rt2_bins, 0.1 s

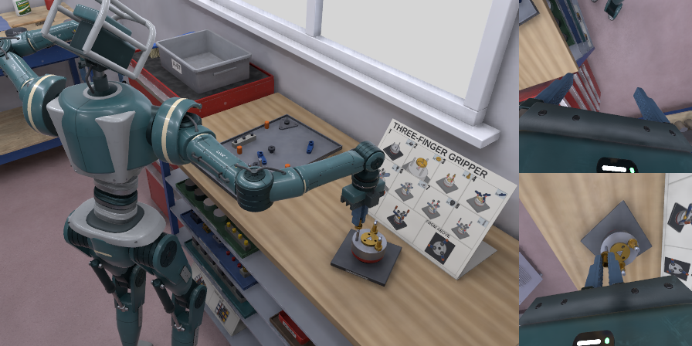R 92 -713 148, 0 0 -100, 80 -60 0, 11. L 331 249 286, 0 0 -100, -42 91 0, 110. Base. Camera -896 -809 1023, 75 29 -60, 36 -93 -1

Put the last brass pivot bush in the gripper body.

0 128 128 127 128 128 128 255 128 128 128 128 128 128 0 128 128 128
